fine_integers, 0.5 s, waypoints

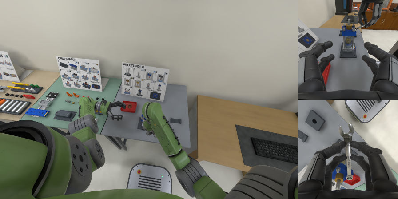R 364 35 155, 1 0 -100, -70 72 -1, 8, tips 18 -12 147, 18 12 146, -18 12 146, -18 -11 146. L 462 258 159, 0 -97 -26, -100 0 0, 72, tips 18 44 147, 18 -44 147, -18 -43 147, -18 44 146. Base. Camera 107 11 847, 58 8 -81, 14 -99 0
36359,3469,15464,-11753,29007,-49,776,1821,-1187,14663,1842,1190,14566,-1842,1166,14610,-1842,-1067,14560,46166,25807,15943,13976,-13973,10742,7223,1842,4401,14658,1842,-4421,14673,-1842,-4340,14689,-1842,4434,14637,0,0,0

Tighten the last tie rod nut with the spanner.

35269,4699,15387,-9665,29838,26,0,1920,2312,12463,1742,-3512,10667,-1942,-3579,10818,-1942,3339,11157,46101,25827,15974,13971,-13974,10751,7192,1842,4387,14658,1842,-4432,14673,-1842,-4372,14690,-1842,4394,14716,-8,-2,-1
